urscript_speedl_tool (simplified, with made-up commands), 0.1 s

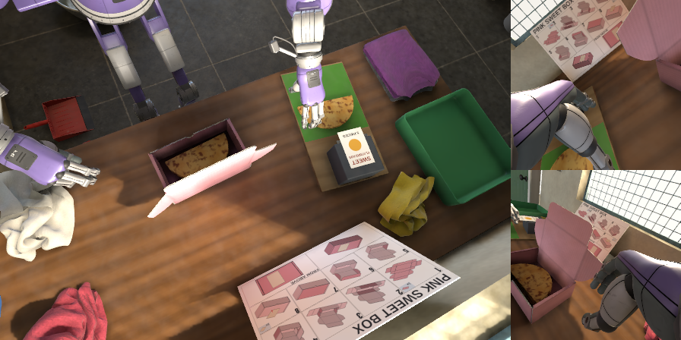R -321 624 174, 29 95 11, 78 -17 -61, 40, tips 15 19 124, 23 74 125, 6 74 125, -10 40 66. L 188 724 394, -1 100 0, -34 0 94, 96, tips 15 14 122, 21 -104 125, 4 -108 125, -13 -108 121. Base. Camera 843, 8 96 27, 100 -8 0

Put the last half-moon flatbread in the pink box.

right: speedl(in_tool([0.000, 0.000, 0.000, 0.00, 0.00, 0.00]), a=5)
right: rq_move(147)
right: set_thumb([0.000, 0.000, 0.000])
right: set_index([0.000, 0.000, 0.000])
right: set_middle([0.000, 0.000, 0.000])
right: set_ring([0.000, 0.000, 0.000])
left: speedl(in_tool([-0.232, -0.010, 0.018, -0.01, 0.01, 0.20]), a=5)
left: rq_move(0)
left: set_thumb([0.000, 0.024, -0.012])
left: set_index([0.000, 0.000, 0.000])
left: set_middle([0.000, -0.022, -0.010])
left: set_ring([-0.001, -0.013, -0.011])
set_base([0.000, 0.000, 0.00])
